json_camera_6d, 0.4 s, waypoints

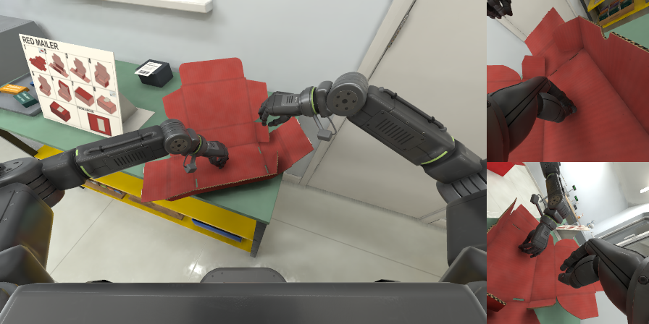R 67 -110 503, -26 24 94, -94 -29 -19, 4, tips 13 29 105, 17 46 106, 4 46 106, -10 47 102, -24 48 92. L -78 13 617, 0 57 82, -91 35 -24, 0, tips 11 -40 102, 17 -37 104, 5 -40 104, -10 -42 103, -23 -69 92. Base. Head 0 54. Camera 1283, 0 -58 -81
{"right": {"position": [0.067, -0.110, 0.503], "rotation": [-0.228, 0.926, -0.300, -0.938, -0.292, -0.188], "gripper": 0.004, "thumb": [0.013, 0.029, 0.105], "index": [0.017, 0.046, 0.106], "middle": [0.004, 0.046, 0.106], "ring": [-0.010, 0.047, 0.102], "little": [-0.024, 0.048, 0.092]}, "left": {"position": [-0.078, 0.013, 0.617], "rotation": [0.423, 0.742, -0.520, -0.906, 0.348, -0.240], "gripper": 0.000, "thumb": [0.011, -0.040, 0.102], "index": [0.017, -0.037, 0.104], "middle": [0.005, -0.040, 0.104], "ring": [-0.010, -0.042, 0.103], "little": [-0.023, -0.069, 0.092]}, "base": [0.000, 0.000, 0.000], "head": [-0.001, 0.949]}

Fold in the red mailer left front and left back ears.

{"right": {"position": [0.049, -0.092, 0.504], "rotation": [-0.420, 0.768, -0.483, -0.852, -0.517, -0.080], "gripper": 0.000, "thumb": [0.013, 0.040, 0.103], "index": [0.017, 0.039, 0.105], "middle": [0.004, 0.041, 0.105], "ring": [-0.010, 0.042, 0.102], "little": [-0.023, 0.044, 0.092]}, "left": {"position": [-0.079, 0.020, 0.624], "rotation": [0.422, 0.739, -0.526, -0.907, 0.343, -0.245], "gripper": 0.000, "thumb": [0.018, -0.069, 0.083], "index": [0.015, -0.022, 0.094], "middle": [0.004, -0.032, 0.100], "ring": [-0.010, -0.042, 0.103], "little": [-0.023, -0.070, 0.092]}, "base": [0.000, 0.000, 0.000], "head": [-0.003, 0.948]}
